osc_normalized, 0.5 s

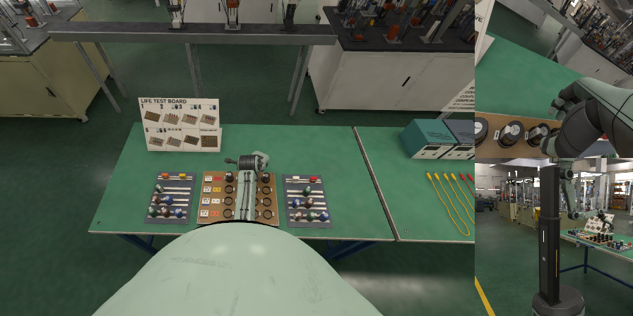R 634 -83 113, 0 0 -100, 87 -49 0, 44, tips 19 25 148, 31 88 150, 8 87 150, -14 48 80. Base. Head 0 55. Camera 102 0 978, 57 0 -82, 0 -100 0

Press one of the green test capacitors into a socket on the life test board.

[-0.129, 0.342, 0.004, -0.004, -0.002, 0.248, 0.22, 0.000, 0.000, 0.000, 0.000, 0.000, 0.000, 0.000, 0.000, 0.000, 0.000, 0.000, 0.000, 0.000, 0.000, 0.000, 0.000, 0.000]
